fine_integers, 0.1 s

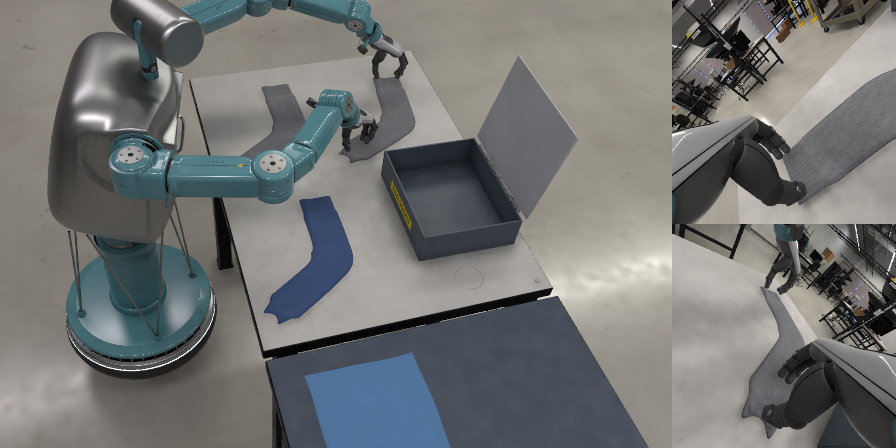R 645 55 34, 0 0 -100, 77 63 0, 44, tips 15 17 124, 21 76 125, 4 77 125. L 760 356 32, 0 0 -100, -99 -15 0, 46, tips 15 -16 124, 21 -77 126, 4 -78 125. Base. Camera 419 -1426 1379, 9 66 -75, 100 -6 6
64478,5459,3358,13425,28390,-16,4422,1537,1707,12425,2091,7602,12504,429,7657,12513,76014,35602,3177,23773,-20507,-21,4643,1525,-1598,12420,2089,-7713,12552,432,-7768,12524,0,0,0

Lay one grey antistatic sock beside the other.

64578,5456,2358,13419,28389,-13,4377,1542,1694,12404,2088,7610,12501,430,7666,12510,76014,35503,2177,23779,-20517,0,4747,1541,-1573,12422,2085,-7735,12554,432,-7789,12529,1,-10,1
